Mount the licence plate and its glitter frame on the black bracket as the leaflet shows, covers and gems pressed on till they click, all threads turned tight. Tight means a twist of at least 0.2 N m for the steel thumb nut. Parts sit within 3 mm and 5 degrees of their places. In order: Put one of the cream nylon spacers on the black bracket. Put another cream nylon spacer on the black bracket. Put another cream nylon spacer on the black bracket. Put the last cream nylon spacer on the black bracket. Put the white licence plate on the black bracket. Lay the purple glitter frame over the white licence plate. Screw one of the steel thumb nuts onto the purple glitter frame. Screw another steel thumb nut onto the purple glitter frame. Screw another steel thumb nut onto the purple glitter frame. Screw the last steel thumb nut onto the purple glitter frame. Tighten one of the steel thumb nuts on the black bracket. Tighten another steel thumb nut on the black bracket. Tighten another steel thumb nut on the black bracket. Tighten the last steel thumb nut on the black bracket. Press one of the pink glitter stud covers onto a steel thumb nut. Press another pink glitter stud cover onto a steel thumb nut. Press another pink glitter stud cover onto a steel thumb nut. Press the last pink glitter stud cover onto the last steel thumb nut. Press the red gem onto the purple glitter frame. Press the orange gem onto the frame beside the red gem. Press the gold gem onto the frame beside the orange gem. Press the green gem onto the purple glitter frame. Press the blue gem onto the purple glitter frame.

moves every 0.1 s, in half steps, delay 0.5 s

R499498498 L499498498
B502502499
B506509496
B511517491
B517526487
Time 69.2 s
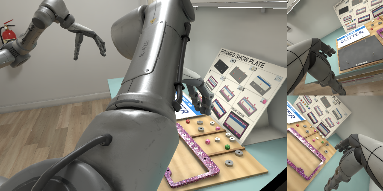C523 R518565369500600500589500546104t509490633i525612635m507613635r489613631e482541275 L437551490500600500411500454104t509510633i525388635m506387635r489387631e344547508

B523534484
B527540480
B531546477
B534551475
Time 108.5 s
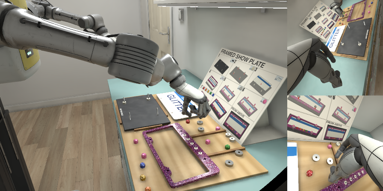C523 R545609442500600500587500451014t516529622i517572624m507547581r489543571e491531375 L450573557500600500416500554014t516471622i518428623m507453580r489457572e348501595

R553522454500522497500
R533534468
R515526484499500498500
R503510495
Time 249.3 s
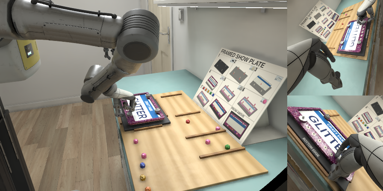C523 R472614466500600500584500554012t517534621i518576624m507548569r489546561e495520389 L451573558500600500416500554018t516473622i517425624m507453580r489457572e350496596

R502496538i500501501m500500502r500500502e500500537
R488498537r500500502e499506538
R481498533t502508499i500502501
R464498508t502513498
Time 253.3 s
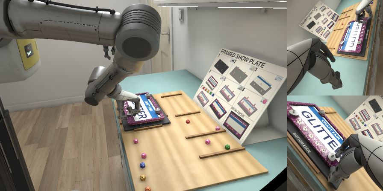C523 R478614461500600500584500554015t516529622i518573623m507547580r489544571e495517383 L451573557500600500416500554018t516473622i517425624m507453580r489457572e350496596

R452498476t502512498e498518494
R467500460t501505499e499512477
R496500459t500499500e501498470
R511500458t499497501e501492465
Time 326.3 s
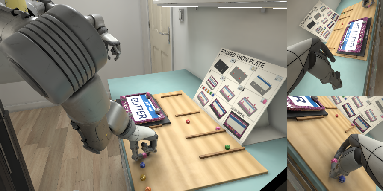C523 R492622403501600501584499554003t518538622i518567623m507547572r489544563e470515322 L451573557500600500416500554018t516473622i517425624m507453580r489457572e350497595

R521482596
R521486596e556504592
R519486595e552500596
R519486595e544502592
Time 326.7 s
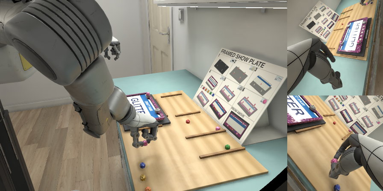C523 R494612410501600501584499554003t518538622i518567623m507548569r489546561e472509324 L450573557500600500416500554018t516473622i517425624m507453580r489457572e350497596

R518486596e538502595
R521486596t500506497m500501499r500501500
R521488596t500506497
R521486593t500506498e521498591
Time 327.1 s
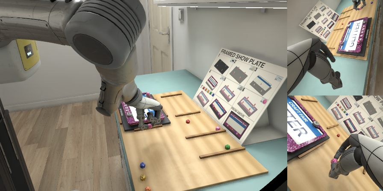C523 R499608431500600501584499554003t518538623i518567624m507548569r489546560e484509341 L451573557499600500416500554018t516473622i517425624m507453580r489457572e350497595

R518490588e517496592
R515500569t500506498e509506571
R509512543t500507498
R503510519t500507498
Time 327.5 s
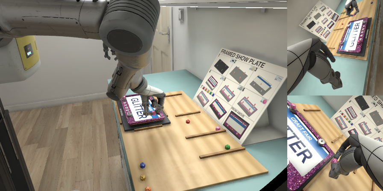C523 R503606453500600500584500554003t518538622i518567624m507549568r489546560e492509361 L451573557500600500416500554018t516473622i517425624m507453580r489457572e350497595

Rt500506498
Rt500506498
Rt500506498
Rt500506498
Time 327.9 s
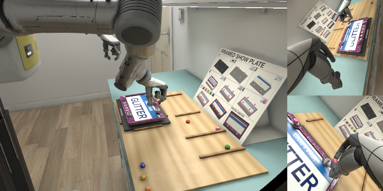C523 R507606470500600500584500554004t518538622i518567623m507549568r489547560e496509379 L451573558500600500416500554018t516473622i517425624m507453580r489457572e350497595

Rt500506498
R499498496t500506498
Rt500506498
Rt500506498
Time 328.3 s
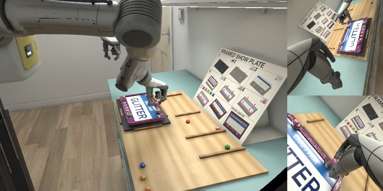C523 R507607471501600501584499554003t518538622i518567624m507549568r489547560e496511381 L451573557500600500416500554018t516473622i517425624m507453580r489457572e350497595

Rt500506498
Rt500506498
Rt500506498
R499502498t500506498
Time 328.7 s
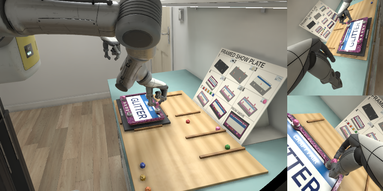C523 R507607471501600501584499554003t518538622i518567624m507549568r489547560e496511381 L451573557500600500416500554018t516473622i517425624m507453580r489457572e350497595

R500508500t500506498
R500512500t500506498
R499514498t500506498
R500512497t500506498
R499506498t500506498
R497504497t500506498
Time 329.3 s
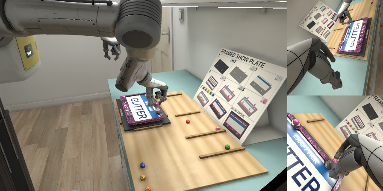C523 R507607471501600501584499554003t518538622i518567624m507549568r489547560e496511381 L451573557500600500416500554018t516473622i517425624m507453580r489457572e350497595

R497506497t500506498
Rt500506498
R499502498t500506498
Rt499506498
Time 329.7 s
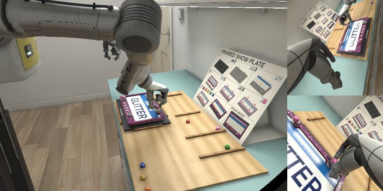C523 R508610472501600501584499554003t518538622i518567624m507549568r489547560e496514381 L451573557500600500416500554018t516473622i517425624m507453580r489457572e350497595

R499498498t499507498
Rt499507498
Rt500503499i501497499
Rt500500499i500499500
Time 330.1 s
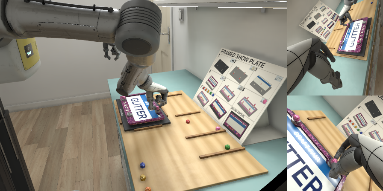C523 R507611471501600501584499554003t518538622i518567624m507549568r489547560e495515381 L451573557500600500416500554018t516473622i517425624m507453580r489457572e350497595

Rt500499500i500501500
hold
Rt500499500i500501500
Ri500501500
Rt499495500i499505500m500500501
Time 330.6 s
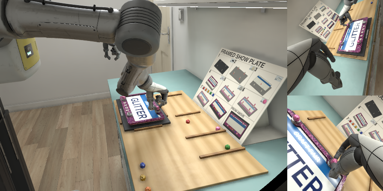C523 R507611472501600501584499554004t518538622i519567624m507549568r489547560e495515381 L451573557500600500416500554018t516473622i517425624m507453580r489457572e350497595

Rt499494500m500499505r500498505
Ri499502500m500499506r500497507
Ri500499500m500500506r500497507
R499496498m500500506r500499506
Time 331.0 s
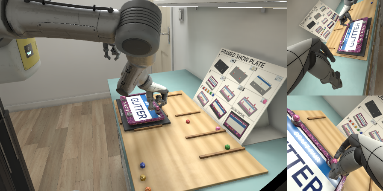C523 R507611472501600501584499554006t517536622i518569624m507549568r489547560e495515381 L451573557500600500416500554018t516473622i517425624m507453580r489457572e350497595

R502492499m500499505
R502484499m500499504
R499472498r500500501
R499474498t501504500i501496500m500500502r500500501
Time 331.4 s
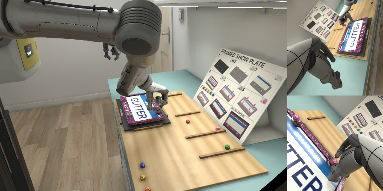C523 R507611472501600501584499554014t516531622i517573624m507548573r489544566e495515381 L451573557500600500416500554018t516473622i517425624m507453580r489457572e350497595

Rt501505500i501494500
R499498496498500501500t501505500
R499502496t501505500i500494500e501494507
R499502498t501505500i500494500e501498510
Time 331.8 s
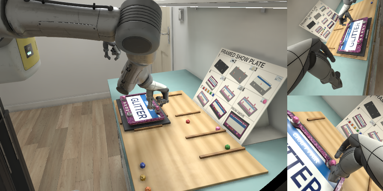C523 R508609472501600501584499554013t516530622i518572624m507547579r489544571e496514381 L451573557500600500416500554018t516473622i517425624m507453580r489457572e350497595

Rt501505500i501494500e501498507
R499500498t501505500i501494500
Rt501505500i501494500
R497504497t501505500i500495499
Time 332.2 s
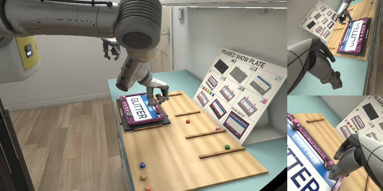C523 R508607472500600500584500554005t517535622i519566624m507547580r489544571e496512381 L451573557500600500416500554018t516473622i517425624m507453580r489457572e350497595

R497510497t500503499i500497498
R499514498t501508497i502492496m500500497r500500498
R497518497t501507497r500500497
R496518495t501512496i502489495m500500496r500500497
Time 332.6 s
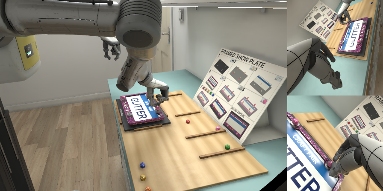C523 R508608472500600500584500554000t518542622i519559624m507547580r489544571e496511382 L451573557500600500416500554018t516473622i517425624m507453580r489457572e350497595

Rt501515494i501487493m500500497r500500497
Rt502514495m500500497r500500497
Rt501514495m500500497r500500497
Rt501514495m500500497r500500497
